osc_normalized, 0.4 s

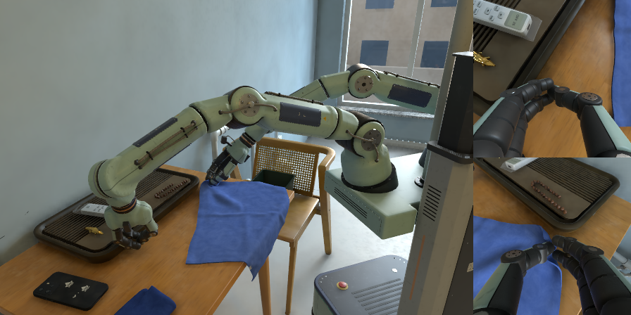R 342 627 790, 4 70 -72, 100 -7 0, 0, tips 0 -7 177, 15 9 179, -15 11 179. L 59 912 792, 41 -9 -91, -18 -98 1, 0, tips 0 2 174, 15 -6 176, -15 -6 176. Camera -782 872 1384, 87 -26 -41, -30 -95 -4

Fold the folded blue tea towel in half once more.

[0.033, 0.035, -0.015, -0.001, 0.004, -0.015, 1.00, 0.000, 0.000, 0.000, 0.000, 0.000, 0.000, 0.000, 0.000, 0.000, 0.035, 0.033, -0.015, -0.005, 0.002, 0.007, 1.00, 0.000, 0.078, 0.036, 0.000, -0.066, 0.027, 0.000, -0.064, 0.028]
